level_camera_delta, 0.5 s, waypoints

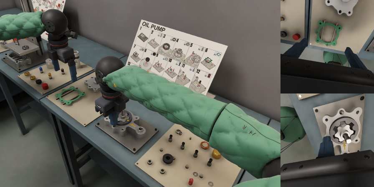R -78 544 542, 0 100 0, 64 0 77, 0. L -295 480 753, -1 100 0, 77 0 -64, 108. Base. Camera 1388, 2 61 79, 100 -3 0

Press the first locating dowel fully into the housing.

R500510500500500500500 L500500501 B500500500
